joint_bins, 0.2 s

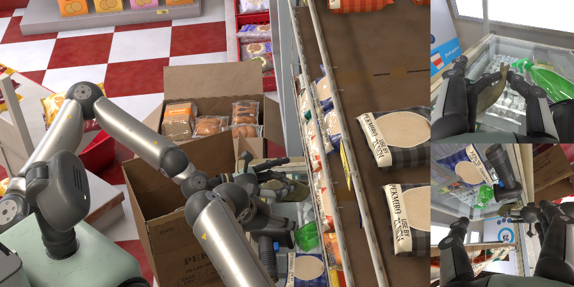R joints -12 115 68 141 -73 27 61, 413 -218 1007, 57 23 -79, -38 93 0, 122, tips 0 -71 145, 23 69 147, 0 69 147, -23 69 147. L joints 114 22 -117 116 -11 -48 -142, 625 -109 904, 79 -56 -23, -57 -82 2, 3, tips 0 14 146, 23 -68 151, 0 -7 144, -23 -70 149. Torso joints 477. Camera -379 -1018 2109, 52 60 -61, 69 -71 -11

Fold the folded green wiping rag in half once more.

128 128 128 128 128 128 128 246 128 128 128 128 128 128 128 128 128 128 128 128 125 127 138 128 109 125 151 0 128 128 128 128 132 129 128 128 128 128 132 129 128
